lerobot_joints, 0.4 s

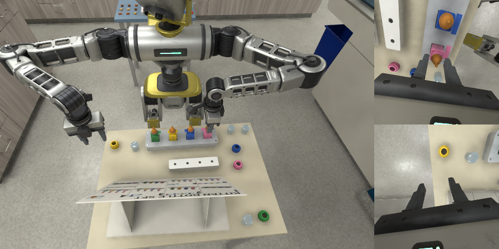R joints 97 74 -95 127 -88 90 -139, 337 -287 986, 0 0 -100, -20 98 0, 52. L joints 99 47 -108 141 -95 78 5, 269 143 943, 0 0 -100, -100 -2 0, 34. Torso joints 431. Base. Camera 747 8 1614, -59 6 -81, 7 100 2
{"right_j1.pos": 96.7, "right_j2.pos": 74.5, "right_j3.pos": -95.1, "right_j4.pos": 127.4, "right_j5.pos": -87.7, "right_j6.pos": 90.2, "right_j7.pos": -138.6, "right_grip.pos": 48, "left_j1.pos": 98.9, "left_j2.pos": 46.6, "left_j3.pos": -108.0, "left_j4.pos": 140.8, "left_j5.pos": -95.1, "left_j6.pos": 78.0, "left_j7.pos": 5.0, "left_grip.pos": 31, "t1.pos": 431.3, "forward.pos": 0.0, "left.pos": 0.0, "turn_left.pos": 0.0}

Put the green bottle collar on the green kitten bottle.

{"right_j1.pos": 96.7, "right_j2.pos": 74.5, "right_j3.pos": -95.2, "right_j4.pos": 127.4, "right_j5.pos": -87.7, "right_j6.pos": 90.2, "right_j7.pos": -138.6, "right_grip.pos": 48, "left_j1.pos": 100.8, "left_j2.pos": 47.1, "left_j3.pos": -106.1, "left_j4.pos": 140.7, "left_j5.pos": -91.8, "left_j6.pos": 79.2, "left_j7.pos": 4.2, "left_grip.pos": 31, "t1.pos": 431.3, "forward.pos": 0.0, "left.pos": 0.0, "turn_left.pos": 0.0}
